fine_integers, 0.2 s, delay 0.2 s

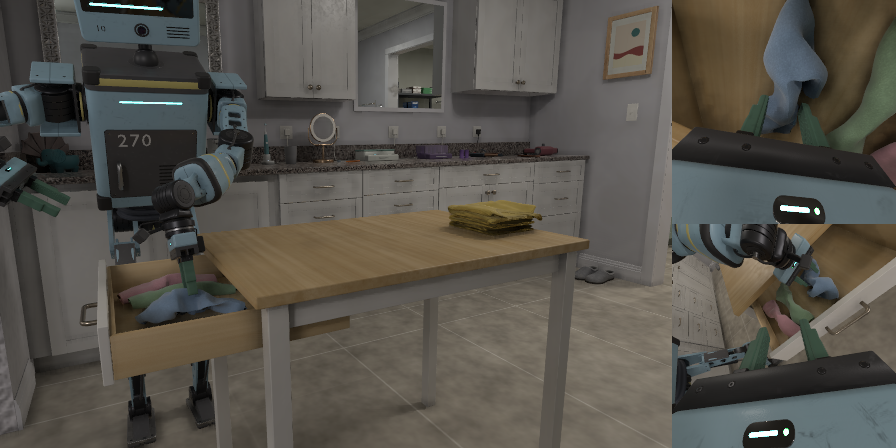R 510 -239 890, 10 83 -55, 88 -33 -34, 43. L 632 0 697, 29 6 -95, -96 0 -29, 43. Base. Camera 1630 -150 1017, -87 45 -18, 46 89 -1
50989,-23928,89013,-19527,-11169,-7150,4283,63213,17,69685,-20427,20267,-2440,4253,0,0,0

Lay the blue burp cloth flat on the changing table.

50986,-23899,89016,-19528,-11168,-7147,4229,63211,11,69677,-20417,20256,-2420,2848,-1,18,0
